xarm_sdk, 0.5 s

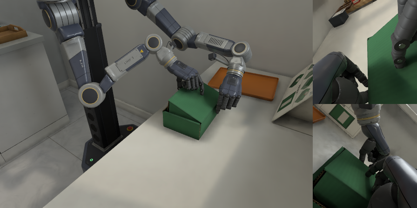R 502 9 99, 20 3 -98, 97 13 21, 49, tips 17 4 125, 14 92 125, 6 44 74, -10 40 66, -21 39 60. L 622 14 56, -11 -22 -97, -30 94 -18, 0, tips 15 -36 124, 16 -57 125, 7 -43 74, -10 -40 66, -21 -39 60. Base. Camera 853 -662 565, -51 64 -57, 80 60 -4
right.set_servo_cartesian([502.3, 8.6, 99.3, 168.0, -0.2, 98.0])
right.set_gripper_position(429)
right.move_thumb(16.8, 4.3, 124.7)
right.move_index(14.5, 92.0, 125.3)
right.move_middle(6.5, 43.6, 74.1)
right.move_ring(-10.4, 39.8, 66.3)
right.move_little(-21.4, 39.0, 60.0)
left.set_servo_cartesian([621.6, 13.9, 56.4, -169.7, -9.9, -164.1])
left.set_gripper_position(0)
left.move_thumb(14.8, -36.3, 124.3)
left.move_index(15.9, -56.9, 125.3)
left.move_middle(6.6, -43.1, 73.8)
left.move_ring(-9.6, -40.4, 65.7)
left.move_little(-21.3, -39.1, 59.8)
base.move(0.0, 0.0, 0.0)

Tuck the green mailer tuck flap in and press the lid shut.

right.set_servo_cartesian([485.0, -0.2, 99.2, 172.8, 0.2, 98.0])
right.set_gripper_position(244)
right.move_thumb(15.2, 10.9, 125.0)
right.move_index(15.7, 82.3, 126.3)
right.move_middle(6.5, 43.6, 71.1)
right.move_ring(-10.4, 40.2, 62.7)
right.move_little(-21.0, 39.1, 57.4)
left.set_servo_cartesian([620.9, 13.5, 56.2, -169.7, -9.9, -164.0])
left.set_gripper_position(5)
left.move_thumb(17.2, -36.0, 124.6)
left.move_index(15.6, -57.2, 125.3)
left.move_middle(6.6, -43.3, 73.1)
left.move_little(-21.1, -39.1, 60.0)
